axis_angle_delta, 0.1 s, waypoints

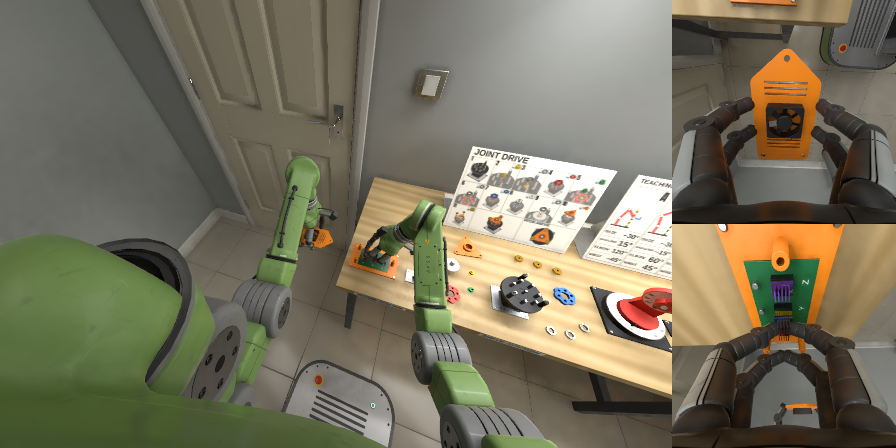R 517 54 54, -1 46 -89, -100 -3 0, 7, tips 19 -11 145, 18 12 146, -18 4 145, -18 -5 145. L 476 253 110, 0 0 -100, -100 -5 0, 67, tips 18 42 146, 18 -40 147, -18 -41 146, -18 42 147. Base. Camera 104 27 710, 58 22 -79, 35 -94 0

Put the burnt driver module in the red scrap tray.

right position: 0.0 0.0 0.4; rotation: -0.53 0.84 -0.06 0.3; gripper: 0.0; thumb: 0.0 2.9 -1.7; index: 0.0 -4.3 -3.1; middle: 0.0 -3.7 -2.9; ring: 0.0 3.9 -2.9
left position: 0.0 0.0 0.0; rotation: 0.44 0.20 -0.88 0.6; gripper: 5.2; thumb: 0.0 -1.4 -0.2; index: 0.0 2.1 -0.4; middle: 0.0 2.1 -0.3; ring: 0.0 -2.2 -0.4
base: 0.0 0.0 0.0
